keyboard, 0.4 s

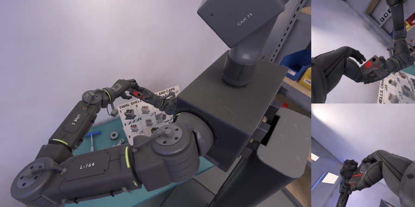R -104 514 574, -51 -63 -58, -67 -13 73, 79, tips 12 -5 104, 17 78 107, 2 95 104, -11 93 101, -23 83 88. L -122 500 562, 38 77 51, -53 63 -56, 39, tips 13 -13 104, 20 -65 105, 5 -66 105, -8 -34 56, -18 -33 50. Base. Camera 976, -3 72 70, 100 4 0

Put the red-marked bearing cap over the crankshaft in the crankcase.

R> x15 L> d1 f1 w1 x2 thumb 0 -3 0 index 0 2 0 middle 0 2 0
